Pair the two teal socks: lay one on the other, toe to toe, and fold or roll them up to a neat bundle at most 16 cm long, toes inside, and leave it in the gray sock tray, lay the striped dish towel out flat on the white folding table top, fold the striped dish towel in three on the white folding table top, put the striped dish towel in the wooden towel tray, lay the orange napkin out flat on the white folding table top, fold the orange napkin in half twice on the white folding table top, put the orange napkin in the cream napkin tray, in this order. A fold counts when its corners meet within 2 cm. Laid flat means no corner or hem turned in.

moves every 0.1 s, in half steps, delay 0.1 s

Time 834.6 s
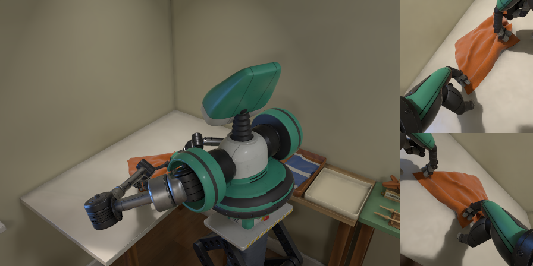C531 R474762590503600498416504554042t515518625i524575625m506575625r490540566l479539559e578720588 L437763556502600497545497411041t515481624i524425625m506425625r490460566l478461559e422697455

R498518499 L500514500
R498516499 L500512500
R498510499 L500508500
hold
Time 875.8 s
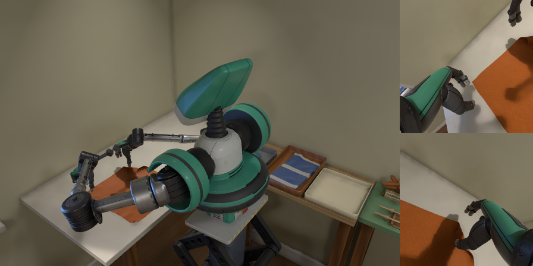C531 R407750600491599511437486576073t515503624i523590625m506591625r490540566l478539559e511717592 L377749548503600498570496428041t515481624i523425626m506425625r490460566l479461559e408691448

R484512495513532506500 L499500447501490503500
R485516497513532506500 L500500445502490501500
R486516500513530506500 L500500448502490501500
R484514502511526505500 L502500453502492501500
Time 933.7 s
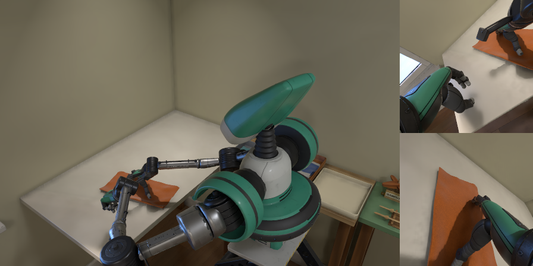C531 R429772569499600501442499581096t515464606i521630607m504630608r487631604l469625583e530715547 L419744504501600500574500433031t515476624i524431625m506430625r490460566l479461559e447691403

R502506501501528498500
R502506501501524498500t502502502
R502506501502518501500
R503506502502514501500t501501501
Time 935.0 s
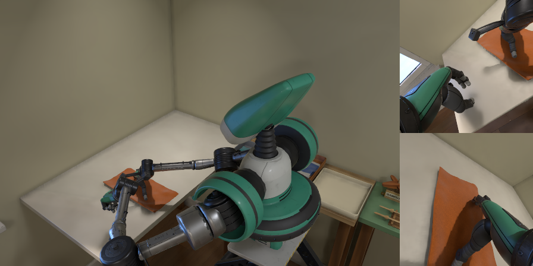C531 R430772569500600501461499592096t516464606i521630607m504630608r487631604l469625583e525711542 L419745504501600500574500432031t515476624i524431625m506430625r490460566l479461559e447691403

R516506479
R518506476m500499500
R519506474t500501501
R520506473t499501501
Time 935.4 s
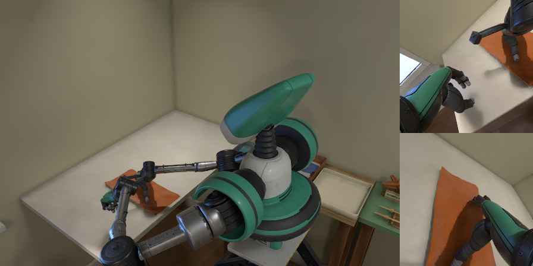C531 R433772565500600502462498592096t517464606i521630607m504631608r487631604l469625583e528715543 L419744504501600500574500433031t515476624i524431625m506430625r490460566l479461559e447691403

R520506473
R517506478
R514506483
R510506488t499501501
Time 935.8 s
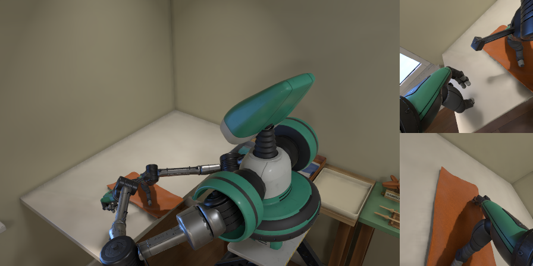C531 R436772560500600502462498592096t516463606i521630607m504630608r487631604l469625583e532719543 L419744504501600500574500433031t515476624i524431625m506430625r490460566l479461559e447691403

R508506491
hold
hold
hold
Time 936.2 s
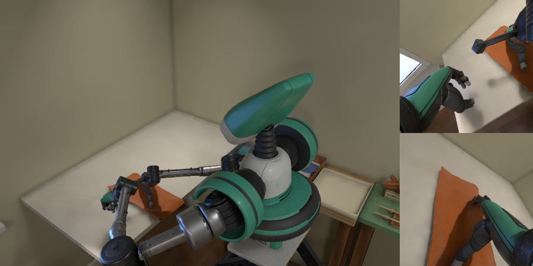C531 R438772558500600501462499592096t515463606i521630607m504630608r487631604l469625583e533720543 L419744504501600500574500433031t515476624i524431625m506430625r490460566l479461559e447691403

hold
R503488499m500501500
R503470499502498501500
R507458500501490503500m500501500
R516456498500480504500m500499500
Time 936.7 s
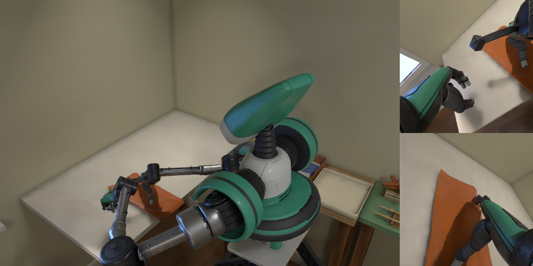C531 R438767558499600502460498592096t515464607i521630607m504631608r487631604l469625583e534720544 L419745504501600500574499432031t515476624i524431625m506430625r490460566l479461559e447691403

R533460497500472507500t500500499m500499500
R548466495500466507500
R559474493498464506500
R564478494497466508500e587514549
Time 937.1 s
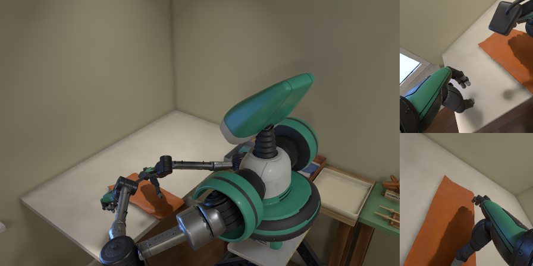C531 R446759557494600501441496581096t515464606i521630607m504630608r487631604l469625583e545724552 L419745504501600500574500432031t515476624i524431625m506430625r490460566l479461559e447691403

R564482494497468512500
R564486494497468515500
R563490495499472516500
R559492498499476516500
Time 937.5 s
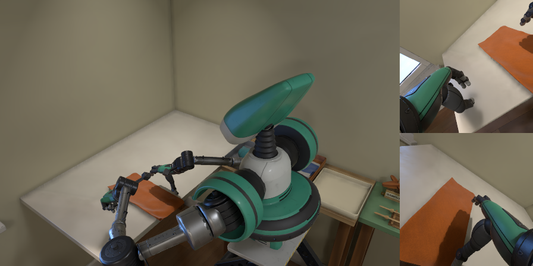C531 R461755556483599498423488563096t515464606i521630607m504630608r487631604l469625583e570727563 L419745504501600500574500432031t515476624i524431625m506430625r490460566l479461559e447691403

R547494497499482513500
R534496498499486509500
R517500499
hold
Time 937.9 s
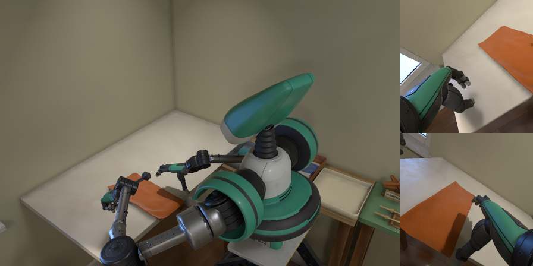C531 R468754555476597496418482554096t515464606i521630607m504630608r487631604l469625583e582725566 L419744504501600500574500433031t515476624i524431625m506430625r490460566l479461559e447691403

R500500500
hold
hold
R500500500499500502500t500502503i501497503m500499501r500498501
R500500500t501507508i502491509m501493506r500480508l501493508
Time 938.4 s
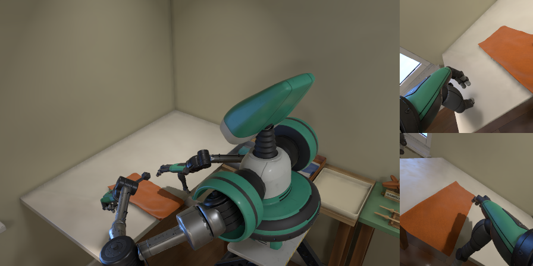C531 R468754555476597495418483555096t515464606i521630607m504630608r487631604l469625583e582725566 L419745504501600500574500433031t515476624i524431625m506430625r490460566l479461559e447691403

Rt501515513i502481515m502487511r500433503l503462522
Rt499520513i502481513m502485512r502419477l507426508
Rt501516509i501488507m501483511r503436453l509424472
Rt502510505i500492504m501487507l506454457
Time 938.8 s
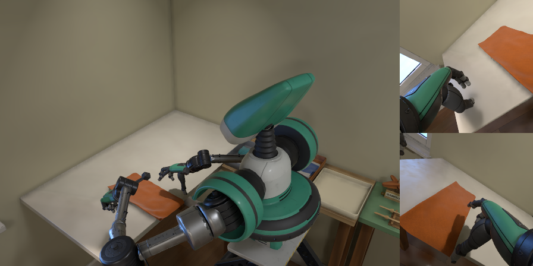C531 R468755555476597495418482555096t515481620i523611622m506617620r488554598l474567603e582725566 L419745504501600500574500433031t515476624i524431625m506430625r490460566l479461559e447691403

Rt502504502i500496502m500492504
Rt499502501l501499491
Rt498503501i500492502m500496501l501500495 L503500499502502501500t500503500i500496500m500497500
R504500498t498508501i500488501m500491500r500500499 L513502501504502500500t500505500i500494500m500495500
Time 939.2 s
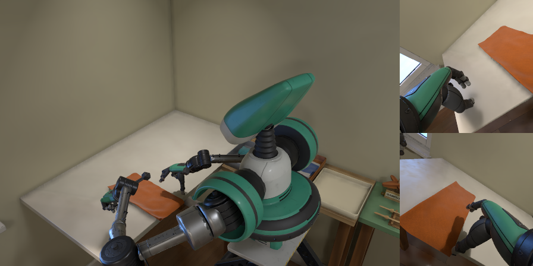C531 R468755555476597495418482555096t516488623i524606624m506606625r490540567l479539563e582725566 L419745505501600500574500432031t515477624i524430625m506430625r490460566l479461559e447691403

R509500497501498503500t500511501i500488501m500488500 L527504503507502500500
R514500493500496504500t500512501i500489500m500489500 L539510506512502500500
R515502491498496506500t500512500i500489500m500488500 L548512510516504501500e508502481
R517504489500496507500t500512500i500489500m500488500 L553516510519504500500
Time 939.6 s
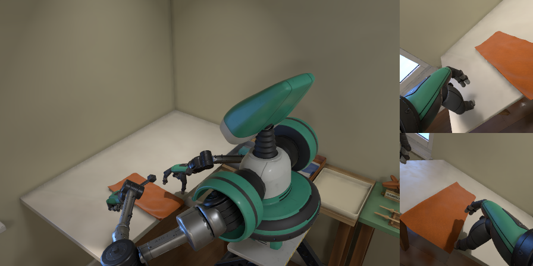C531 R470755554474596494418481553076t515500625i523590626m506593625r490540566l479539559e585725566 L425746506500600507572505431041t515481624i524425625m506425625r490460566l479461559e448692401

R517504489500496507500t500511500i500489500m500488500 L552516512519504500500
R515504488500496507500t500511500i500491500m500488500 L550518511517504499500
R513506487498498506500t500509500i500495500m500495500 L549520513517504499500
R513508484498498506500t500503500i500497500m500495500 L550520515514504500500
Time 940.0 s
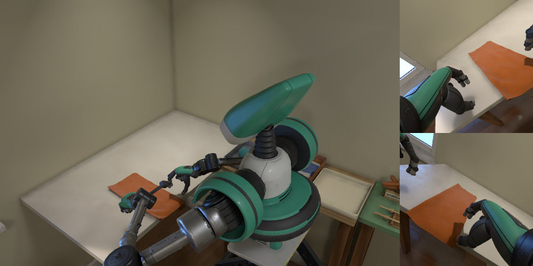C531 R474756551468595493417476551046t515516625i523577626m506577626r490540566l479539559e592725566 L438750509500597522570516430042t515481624i524425625m506425625r490460566l479461559e451695397

R511508486500498504500t500502500e517496499 L548522517513504501500
R511510486500498504500i500497499m500497499 L547524516513502501500
R511512486500498504500t500508499i500495499m500495499r500500498l500500498 L545526515512502500500
R511514486500498504500t500501500i501500500m500501500r500500501l500500501 L546526518511502502500
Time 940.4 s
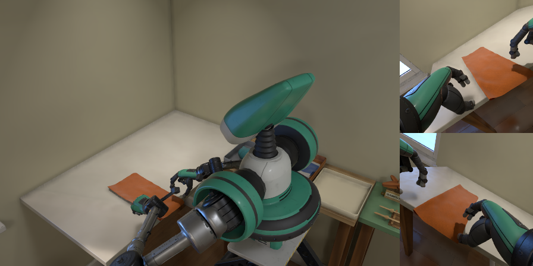C531 R476758548465593492418473550040t515518624i523573625m506574625r490540565l479539559e595725565 L448756513500595531568523431042t515481624i524425625m506425625r490460566l479461559e452700398

R510514485m500501501r500500501l500500501 L543528518511502502500
R510518485501498503500i500503500l500500501 L540528516509502501500
R509516487500498504500t500499500m500501500 L533524515509500501500
R507514490 L526520512506500502500e507520512
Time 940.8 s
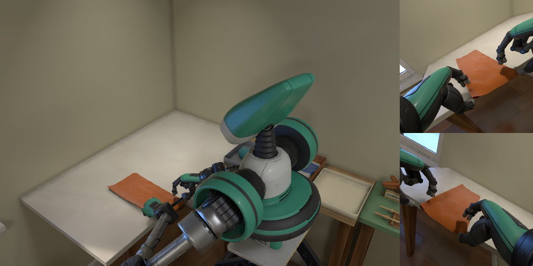C531 R478761545463593492418471549041t515518625i524575625m506575626r490540566l479539560e598725563 L456761517499593537567528431042t515481624i524425625m506425625r490460566l479461559e454706400

R504510493 L518516509504500500500
L509508504
hold
hold
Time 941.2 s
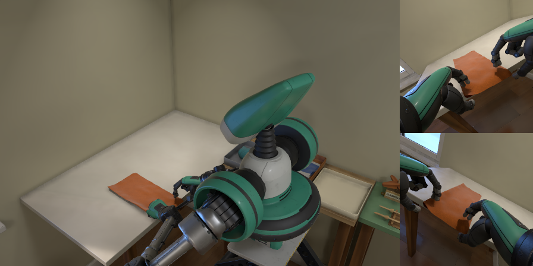C531 R478763544462592492418471549042t515519624i524575625m506575625r490540566l478539560e599726562 L459763519499592540567530432042t515481624i524425625m506425625r490460566l479461559e456709402

hold
R501506498501500503500 L499506502502500501500
R501514498502500504500 L499514502502500504500
R501518498502502504500 L500516500502500504500
R501518498501502506500 L500516500503498502500
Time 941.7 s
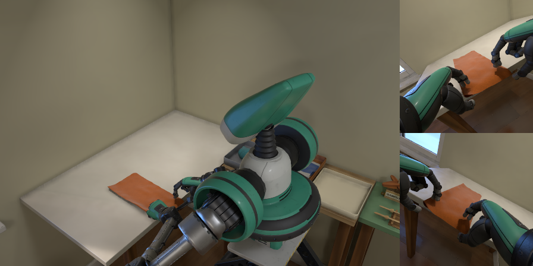C531 R478765544461592492418469549042t515519624i524575625m506575625r490540566l478539560e600727560 L459765519498591541567532433042t515481624i524425625m506425625r490460566l479461559e457711402

R501516498501502506500 L499516502503498502500
R501514498502500504500 L499514502503498502500
R500508500 L500508500
R500504500 L500504500502500501500
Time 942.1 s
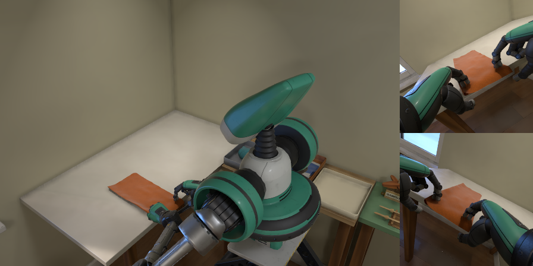C531 R479768544458590494420466549042t515519624i524575625m506575625r490540566l478539560e601728558 L459768519496590543567534434042t515481624i524425625m506425625r490460566l479461559e458713402

hold
hold
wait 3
R500502500 L500502500
R500504500
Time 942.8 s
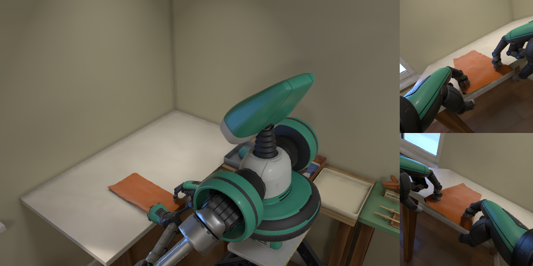C531 R479769544458590494420466549042t515519624i524575625m506575625r490540566l478539560e601728558 L459769519495590543567535434042t515481624i524425625m506425625r490460566l479461559e458713402

L500504500
R500504500
Rm500499500 Lm499500501
hold
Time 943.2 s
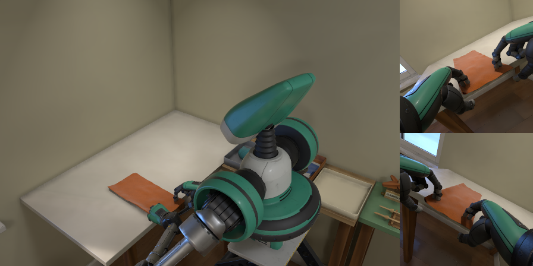C531 R479769544457590494420465549042t515519624i524575625m506576625r490540566l478539560e601729558 L459769519495590544567535435042t515481624i524425625m506425625r490460566l479461559e458713402

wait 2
R498504499501502503500t500503500i500496500m500495500 L500504500502498501500i500501500m500501500
R497504498501504506500t500505499i500499500m500498500r500500499 L500504500503498502500t500495500i499502500m500502500r500500499
R497502498501502506500t500502500r500500499 L499504502503498502500t500498500i500502500r500500499
R497502498502502504500t500502500i500500501 L499502502503498502500t500497500
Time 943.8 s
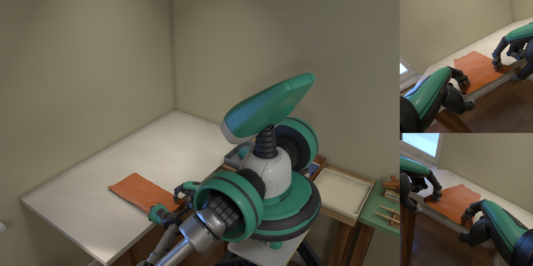C531 R478769544455589495421463550038t515521624i524573625m506574625r490540566l478539560e602730556 L459769519494589545567537436040t515481624i524425625m506425625r490460566l479461559e459714402

Rt500506499i500496500m500497499r500500499l500500499 Lt501492498i500505499m500505499r500500498l500500498
Rt501500500i500500501m500500501r500500501l501500500 Lt500499500i500501500m501500500r500500501l500501500
Rt500506499i500497499m500496500r500500499l501500499 Lt500495500i500503500m500503500r500499500l500500499
Rt500497501i500499500m500498501r500500501l500500501 Lt499504501i500499501m500501501r500500501l500500501
